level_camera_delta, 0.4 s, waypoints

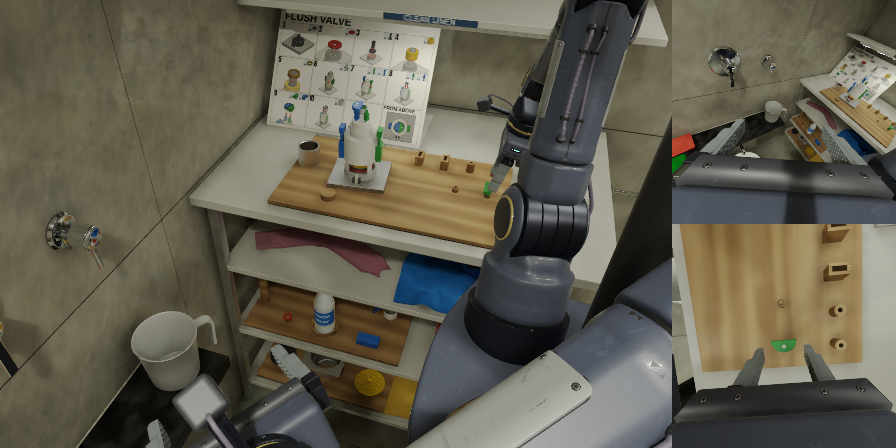R 332 641 944, -23 97 7, 31 0 95, 56. L -103 412 269, -42 44 80, 83 -17 53, 110. Base. Camera 707, -1 63 78, 100 1 0

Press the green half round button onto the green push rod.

R497518501501501501500 L500500500 B500500500
